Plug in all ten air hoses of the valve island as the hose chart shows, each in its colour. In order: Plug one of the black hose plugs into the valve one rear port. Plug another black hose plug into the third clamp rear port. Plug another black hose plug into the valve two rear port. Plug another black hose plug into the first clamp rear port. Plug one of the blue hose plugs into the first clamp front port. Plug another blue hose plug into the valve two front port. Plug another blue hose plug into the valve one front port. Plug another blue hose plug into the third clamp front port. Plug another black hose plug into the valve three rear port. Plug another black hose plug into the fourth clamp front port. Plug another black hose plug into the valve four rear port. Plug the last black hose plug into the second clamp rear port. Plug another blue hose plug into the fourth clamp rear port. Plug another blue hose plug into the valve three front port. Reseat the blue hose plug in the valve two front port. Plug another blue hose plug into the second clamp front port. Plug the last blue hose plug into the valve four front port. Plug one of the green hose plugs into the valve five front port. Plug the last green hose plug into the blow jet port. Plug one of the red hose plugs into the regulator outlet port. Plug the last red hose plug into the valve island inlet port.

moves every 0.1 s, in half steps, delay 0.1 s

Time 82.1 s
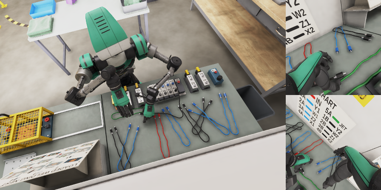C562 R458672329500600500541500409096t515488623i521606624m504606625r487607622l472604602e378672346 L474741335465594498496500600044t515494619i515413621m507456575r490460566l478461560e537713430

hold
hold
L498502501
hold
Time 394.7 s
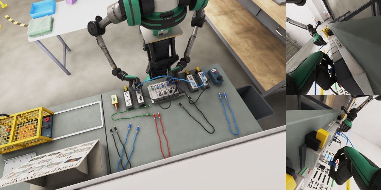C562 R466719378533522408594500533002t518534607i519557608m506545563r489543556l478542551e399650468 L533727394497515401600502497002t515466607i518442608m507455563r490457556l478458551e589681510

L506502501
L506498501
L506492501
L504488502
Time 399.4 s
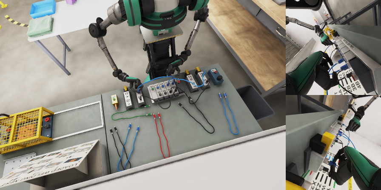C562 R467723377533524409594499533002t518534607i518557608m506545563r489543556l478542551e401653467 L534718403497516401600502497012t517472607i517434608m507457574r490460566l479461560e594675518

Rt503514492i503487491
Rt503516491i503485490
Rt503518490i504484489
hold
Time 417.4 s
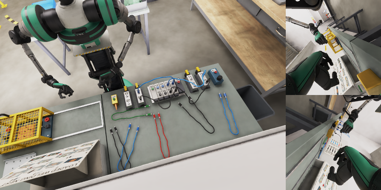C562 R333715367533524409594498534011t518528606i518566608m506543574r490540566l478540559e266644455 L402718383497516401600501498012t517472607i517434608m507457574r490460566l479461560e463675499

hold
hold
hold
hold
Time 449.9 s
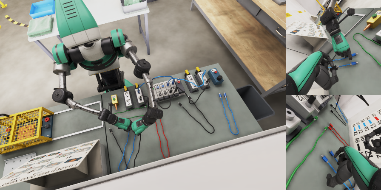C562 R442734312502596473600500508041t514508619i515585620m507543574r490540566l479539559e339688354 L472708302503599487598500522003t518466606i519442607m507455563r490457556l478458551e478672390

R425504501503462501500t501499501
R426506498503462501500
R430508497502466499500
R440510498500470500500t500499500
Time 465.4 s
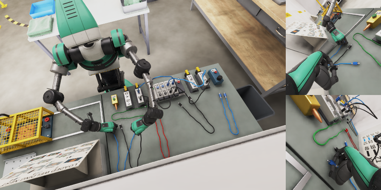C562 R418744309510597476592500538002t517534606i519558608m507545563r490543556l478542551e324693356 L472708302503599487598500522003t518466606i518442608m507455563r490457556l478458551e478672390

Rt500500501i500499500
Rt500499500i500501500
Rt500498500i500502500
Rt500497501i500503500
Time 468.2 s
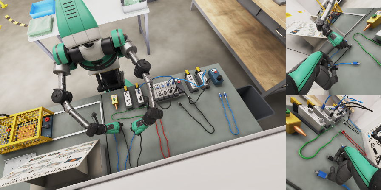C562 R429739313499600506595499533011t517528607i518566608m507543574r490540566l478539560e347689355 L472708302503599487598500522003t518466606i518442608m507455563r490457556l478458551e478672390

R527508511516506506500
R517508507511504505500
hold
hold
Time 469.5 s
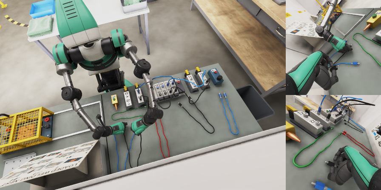C562 R433743315495599515593499536011t517528607i518566608m507543574r490540566l478539560e362687359 L472708302503599487598500522003t518466606i518442608m507455563r490457556l478458551e478672390

R501510502e508494502
R498510501
R497508499
R498506501
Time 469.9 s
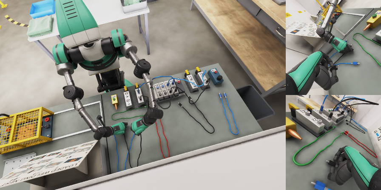C562 R433745315495599515593500538011t517528607i518566608m507543574r490540566l478539560e363687359 L472708302503599487598500522003t518466606i518442608m507455563r490457556l478458551e478672390

hold
hold
hold
R498500501t500505500i500496500
Ri500495500
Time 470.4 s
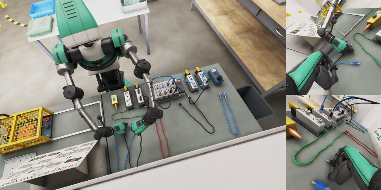C562 R433745315495599515593500538011t517528607i518565608m507543574r490540566l478539560e363687359 L472708302503599487598500522003t518466606i518442608m507455563r490457556l478458551e478672390

Ri500495500
R498500501t500502500i501495500
Ri501495500
Rt500499499i500497499
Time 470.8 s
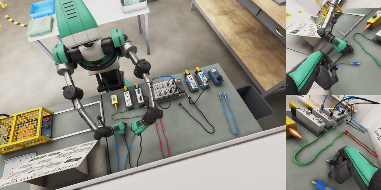C562 R433746315495599515593500538004t517533607i518560608m507543574r490540566l478539560e362687359 L472708302503599487598500522003t518466606i518442608m507455563r490457556l478458551e478672390

R500500500t501506495i501493495m500500497r500500498l501500498
Rt502513492i502488492r500500497
Rt502515492i503487492m500500497l501500497
Rt502516493i503486493m500500497r500500497l501500497
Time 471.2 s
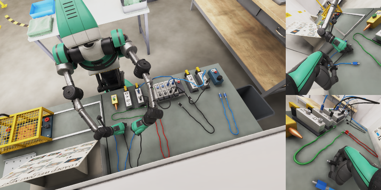C562 R433746315495599515593500538001t518534605i519557606m507543572r490540564l479539558e362687359 L472708302503599487598500522003t518466606i518442608m507455563r490457556l478458551e478672390

Rm500500497r500500497
Rm500500497l500500498
Rt502515492i503486492m500500497r500500497l500500498
hold
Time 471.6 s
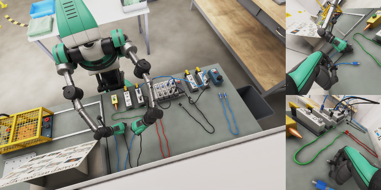C562 R433746315495599515593500538001t518534606i519557607m507544568r490540561l479539555e362687359 L472708302503599487598500522003t518466606i518442607m507455563r490457556l478458551e478672390

Rm500500497r500501497l500501498
hold
Rm500500497r500501498l500501498
R498490501
R499476503
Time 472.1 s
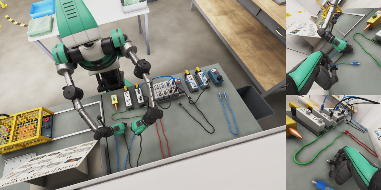C562 R433745315495599515593500538001t518535606i519557607m507544564r490541557l479541552e362687359 L472708302503599487598500522003t518466606i518442607m507455563r490457556l478458551e478672390

R492462503497498499500m500501499r500501499l500501499 Lt499495498i502508495
R479454505491498497500
R462456505485500496500
R447464505484500494500r499501499
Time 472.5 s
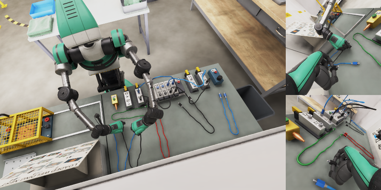C562 R429737316496600509592501538001t518535606i519557607m507544563r490542557l478542551e349686355 L472708302503599487598500522003t517466606i519442607m507455563r490457556l478458551e478672390

R439472503485500493500e397492489
R437476500485500493500
R437476497485500493500
R438478495485498493500
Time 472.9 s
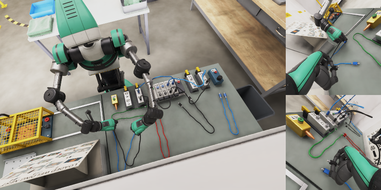C562 R417732315501600497593500538001t518535606i519557607m507545563r490543556l478542551e329684354 L472708302503599487598500522003t517466606i519442607m507455563r490457556l478458551e478672390

R441480492487500495500
R448484492488500496500
R458488492491500497500
R471492493493500497500
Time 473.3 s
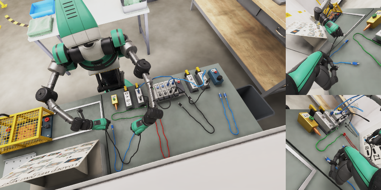C562 R407729313504599488592501538001t518535606i519557607m507545563r490543556l478542551e317684356 L472708302503599487598500522003t517467606i519442607m507455563r490457556l478458551e478672390

R482496495
hold
hold
hold
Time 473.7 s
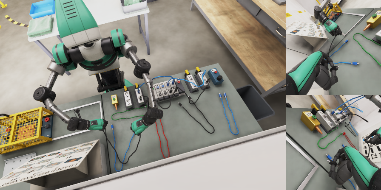C562 R404729312505599487593501538001t518535606i519557607m507545563r490543556l478542551e315684356 L472708302503599487598500522003t517467606i519442607m507455563r490457556l478458551e478672390

hold
Lt501494497
L493504505503498501500
L481512508506498501500
L465522517509496503500
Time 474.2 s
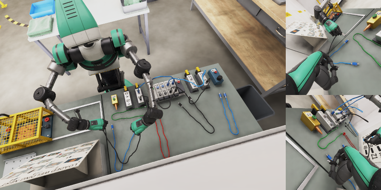C562 R404729312505599487593501538001t518535606i519557607m507545563r490543556l478542551e315684356 L470709303503599489597500523003t517467606i519442607m507455563r490457556l478458551e479673391

L452532521515496504500e518524512
L445540526519496506500
L443544527519494506500t501493497
L442546528519494506500t501494498i501507496
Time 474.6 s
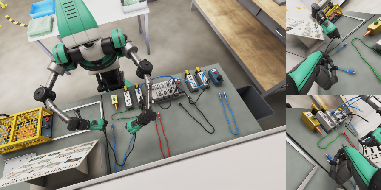C562 R405729312505599487593501538001t518535606i519557607m507545563r490543556l478542551e315684356 L460716308500600500597500526003t517467606i519442607m507455563r490457556l478458551e482679393

L445546529521494505500
L445546529522496507500
L446546528523496508500t501494497
L449550525523496508500
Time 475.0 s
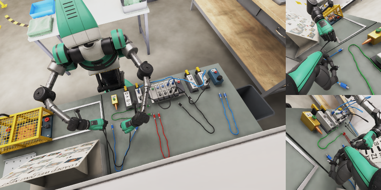C562 R404729312505599487593501538001t518535606i519557607m507545563r490543556l478542551e315684356 L448726314495599515596500529003t517467607i519442607m507455563r490457556l478458551e481685393

L453554523525494507500
L462556519522494507500
L471554515519496506500
L481546508513496505500
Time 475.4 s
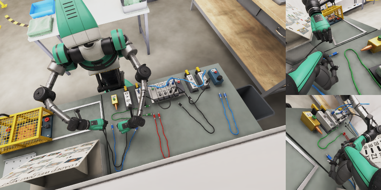C562 R404729312505599487593501538001t518535606i519557607m507545563r490543556l478542551e315684356 L440737319490595529595500532003t518467606i519442607m507455563r490457556l478458551e477691392

L486534505509498503500
L494520502506498501500
hold
hold
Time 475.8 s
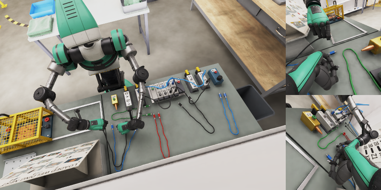C562 R404729312505599487593501538001t518535606i519557607m507545563r490543556l478542551e315684356 L438741319488593534594500534003t518467606i519442607m507455563r490457556l478458551e474692390

hold
L501500502
hold
hold
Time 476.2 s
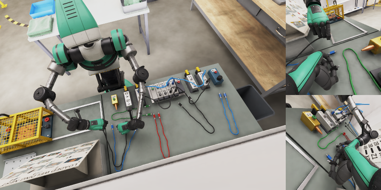C562 R404729312505599487593501538001t518535606i519557607m507545563r490543556l478542551e315684356 L438742319488593534594500534003t518467606i519442607m507455563r490457556l478458551e474693391

L500502500
L500508500
L500510500500502500500
L502510499
L500510500
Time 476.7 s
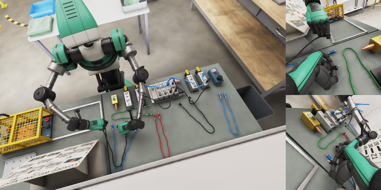C562 R405729312505599487593501538001t518535606i519557607m507545563r490543556l478542551e315684356 L439743319488593534594500533003t518467606i519442607m507455563r490457556l478458551e473693390

L500510500
hold
L500502500
hold
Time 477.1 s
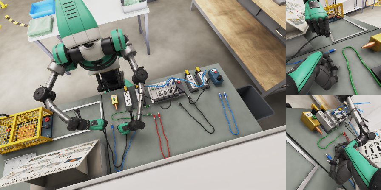C562 R405729312505599487593501538001t518535606i519557607m507545563r490543556l478542551e315684356 L439745319488593534594500533003t518467606i519442607m507455563r490457556l478458551e472693390

hold
hold
Lt500497498i500503498
Lt500499500i500501500
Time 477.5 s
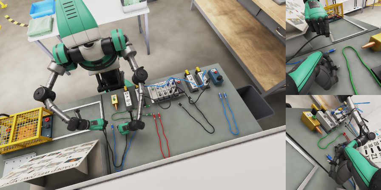C562 R404729312505599487593501538001t518535606i519557607m507545563r490543556l478542551e315684356 L439745319488593534594500533003t518467606i519442607m507455563r490457556l478458551e472693390

Lt500501500i500499500
Lt500502500i500498500
Lt500503501i500497500
Lt500504500i500497500
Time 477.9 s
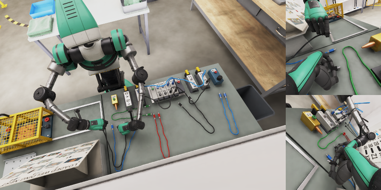C562 R405729312505599487593501538001t518535606i519557607m507545563r490543556l478542551e315684356 L439745319488593534594500533006t518469607i519440607m507455563r490457556l478458551e472693390

Li500496500m500500501
Li499497500m500501504r500500503l500501503
Li499497500m500501506r500501504
Lm500500506r500502507l501502506
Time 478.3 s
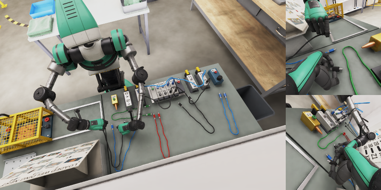C562 R405729312505599487593501538001t518535606i519557607m507545563r490543556l478542551e315684356 L439745319488593534594500533011t518472607i518436607m507456566r490458558l478459553e472693390

Lm500500506l500501503
L500502500m500500506r500499504
Lr500500502l501501503
L500504500r500500502
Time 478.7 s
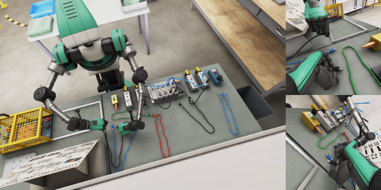C562 R404729312505599487593501538001t518535606i519557607m507545563r490543556l478542551e315684356 L439745319488593534594500533011t518472607i518435607m507456573r490458564l478460556e472693390

L500504500
L500504500l500500502
L500502500r500501501
hold
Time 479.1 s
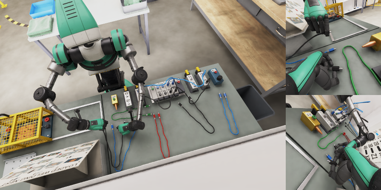C562 R404729312505599487593501538001t518535606i519557607m507545563r490543556l478542551e315684356 L439746319488593534594500533011t518472606i518435607m507456574r490460566l479461560e471694390

Lt499500500
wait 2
L499498503500508500500
L500498507498516501500
L498496508498520501500
L500498507497520499500
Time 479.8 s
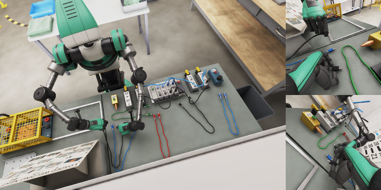C562 R404729312505599487593501538001t518535606i519557607m507545563r490543556l478542551e315684356 L439746320490594534596501526011t517471606i518435607m507456574r490460566l479461560e469693388

L500498507499520498500
L500502507499518498500
L499500506500512500500
hold
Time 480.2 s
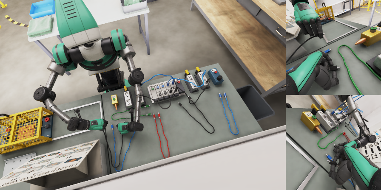C562 R404729312505599487593501538001t518535606i519557607m507545563r490543556l478542551e315684356 L439746321495594534599500514011t517471606i518435607m507456574r490460566l479461560e464691386

hold
hold
hold
hold
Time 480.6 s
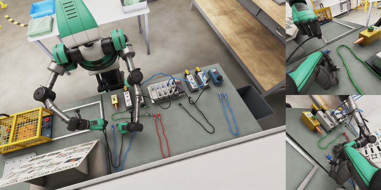C562 R405729312505599487593501538001t518535606i519557607m507545563r490543556l478542551e315684356 L439746321495594534599500513011t517471606i518435607m507456574r490460566l479461560e464691386

hold
hold
hold
hold
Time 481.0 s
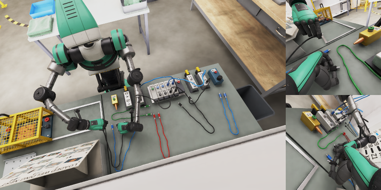C562 R405729312505599487593501538001t518535606i519557607m507545563r490543556l478542551e315684356 L439746321495594534599500513011t517471606i518435607m507456574r490460566l479461560e464691386

hold
hold
hold
hold
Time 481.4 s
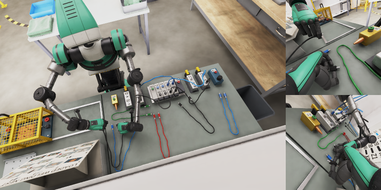C562 R404729312505599487593501538001t518535606i519557607m507545563r490543556l478542551e315684356 L439746321495594534599500513011t517471606i518435607m507456574r490460566l479461560e464691386

Lt500497500i500503500
L500498500t500495500i500504500
Li500504500
Li500505500
L500500500t500499500i500502500
Lt501497497i501505497m500500499r500500499l500500499
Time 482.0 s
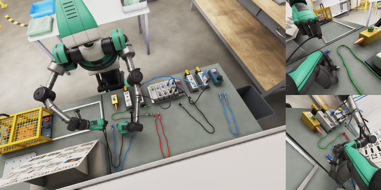C562 R404729312505599487593501538001t518535606i519557607m507545563r490543556l478542551e315684356 L439746321495594534599500513005t517467607i518439608m507456574r490460566l479461560e464691386

Lt501490494i502510494m500500497r500500497l501500497
Lt502485491i503514491
Lt502486493i503513493m500500497r500500497
Lt502485492i503514493m500500497r500500497l501500497
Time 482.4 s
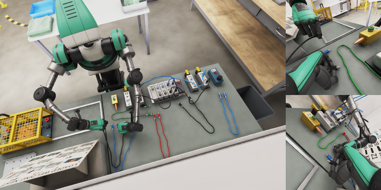C562 R404729312505599487593501538001t518535606i519557607m507545563r490543556l478542551e315684356 L439746321495594534599500513003t518466605i519441606m507456571r490460563l479461557e464691386

Lm500500497
Li499514493m500500497r500500497
Lt501487493i502512494m500500497r500499497l500500498
Lt501486492i503514492m500500497l500500498
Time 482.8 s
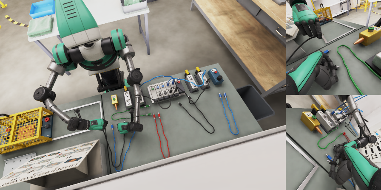C562 R404729312505599487593501538001t518535606i519557607m507545563r490543556l478542551e315684356 L439746321495594534599501513002t518466606i518441607m507456568r490460560l479461555e464690386

Lt501485492i503515492m500500497r500499497l500499498
Lm500500497r500499498
Rt503515492 Lm500499498l500499499
hold
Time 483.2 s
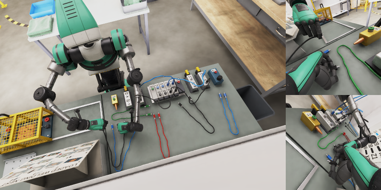C562 R404729312505599487593501538001t518535606i519557607m507545563r490543556l478542551e315684356 L439746321495594534599501513002t518466606i519441607m507456564r490459557l479460552e464690386

Lt501485491m500499499r500499499l500499499
hold
R497500502 L501494502
R493500505499500498500 L499484503
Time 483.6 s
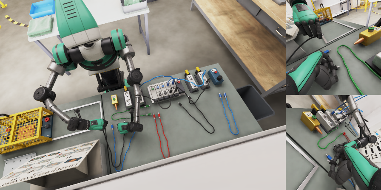C562 R404729312505599487593501538001t518535606i519557607m507545563r490543556l478542551e315684356 L439746321495594534599501513003t518466606i519441607m507455563r490458557l478459551e464690386

R489500508e482494505 L499470503497498499500e535492512
R481500511 L499456506492496498500
R478498513 L501450512486492497500
R478500513500498500500 L503452522481488496500
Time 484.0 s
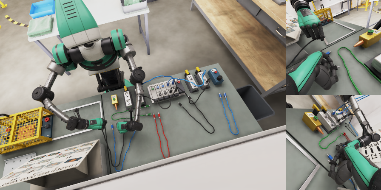C562 R402729314505599487593500538001t518535606i519557607m507545563r490543556l478542551e310684357 L439739321496595531599500514003t518466606i519442608m507455563r490458556l478459551e474690390

R479498512 L503460529481486496500
R481500511 L504466531482488498500
R484500509 L502474528484492499500
R490500507 L503482522489494498500
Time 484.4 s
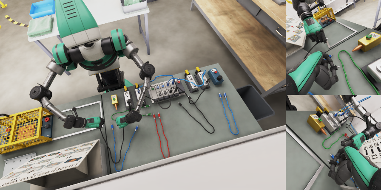C562 R398729316505599486592500539001t519535606i519557607m507545563r490543556l478542551e306684359 L440732326496598517597500523003t518466606i519442608m507455563r490458556l478459551e489691401

R495498503 L502490513494496499500
L502496506
hold
hold
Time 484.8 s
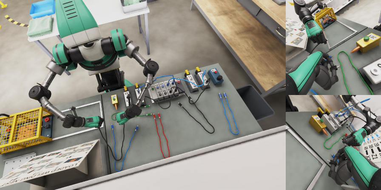C562 R397729317505599487592500539001t518535606i519557607m507545563r490543556l478542551e306684359 L440730329497599513597500525003t518466606i519442608m507455563r490458556l478459551e492691403

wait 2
R498496501 L500496500
R498484501499500498500e502506506 L500484500e492500503
R500468500e508504511 L500468500e483494504
R501454502497500499500e513494515 L498454501497500499500e477482506
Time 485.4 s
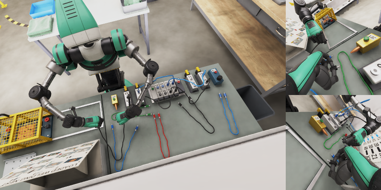C562 R397727317506599486592500539001t519535606i519557607m507545563r490543556l478542551e306685360 L440728328497599514597500525003t518466606i519442608m507455563r490458556l478459551e490690403

R499448503e516482516 L499448503e475472505
R499442503e516474516 L499442503e475464505
R500446500e516470513 L501444502e476460504
R500454500e514468513 L500452500e478460503
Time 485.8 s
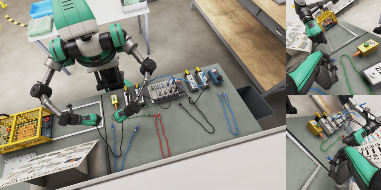C562 R397715317506599485592500539001t519535606i519557607m507545563r490543556l478542551e309680363 L440717329497599512597500525003t518466606i519442608m507455563r490458556l478459551e485684404

R500458500e514468513 L500458500e480460502
R500456500e512466511 L500456500e481458504
R501454502e512466511 L500456500e482458503
R500458500e512466511 L500460500e482460503
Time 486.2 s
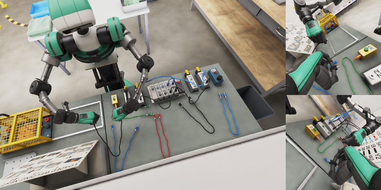C562 R396706317506599486592500539001t519535606i519557607m507545563r490543556l478542551e312673365 L440708329497599513597500525003t518466606i519442608m507455563r490458556l478459551e482675405

R500460500e512466511 L498462501e482460503
R498458501e512464511 L500456500e482458503
R501456502e512464511 L500456500e482456503
R500456500e514464510 L500456500e481456501
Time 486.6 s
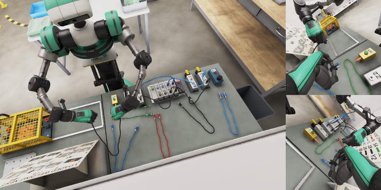C562 R397698317506599486592500539001t519535606i519557607m507545563r490543556l478542551e314666368 L440699329497599513597500525003t518466606i519442608m507455563r490458556l478459551e478667405

R500458500e517466510 L500456500t501485492i502515490r499499499l500499499e481458501
R500462500e517470510 L500460500e478460500
R500472500e515474511 L500472500e480464502
R500484500501500502500 L500486500502500499500
